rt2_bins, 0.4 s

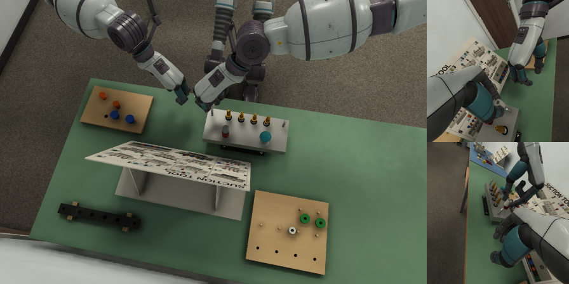R 576 -148 899, 0 0 -100, 53 85 0, 32, tips 21 32 153, 34 84 155, 9 85 154. L 629 -10 957, 0 0 -100, -71 70 0, 4, tips 21 -40 153, 24 -75 155, 9 -55 79. Base. Camera 1052 104 1772, -35 -10 -93, -19 98 -3

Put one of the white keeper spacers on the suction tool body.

0 128 128 128 128 128 128 186 128 128 128 128 128 128 128 128 128 129 127 118 128 128 128 255 128 128 128 128 128 128 128 128 128 128 128 128
